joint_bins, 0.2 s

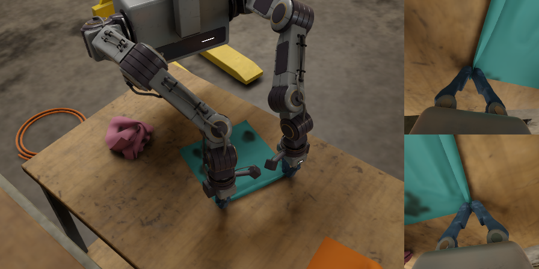R joints 109 -3 32 68 37 -37 -101, 475 -103 19, 0 0 -100, 100 1 0, 2. L joints 108 -2 33 68 39 -36 -102, 475 106 19, 0 0 -100, -100 0 0, 2. Torso joints 462. Base. Camera 1017 -397 927, -62 29 -73, 46 89 -4

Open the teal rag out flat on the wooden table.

128 128 128 128 128 128 128 112 128 128 128 128 128 128 128 112 128 128 128 128
